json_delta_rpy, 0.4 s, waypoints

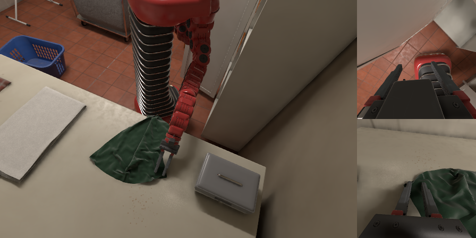R -342 -816 915, -57 -61 -54, -73 69 -1, 26. L 407 169 697, 0 0 -100, 0 -100 0, 80. Camera -451 -1032 1750, 29 45 -84, 92 -38 12

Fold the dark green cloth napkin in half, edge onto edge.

{"right": {"position": {"x": 0.0, "y": -0.1, "z": -3.8}}, "left": {"position": {"x": 0.1, "y": 0.1, "z": -0.1}, "rotation": {"roll": -0.1, "pitch": 0.0, "yaw": 0.0}}}
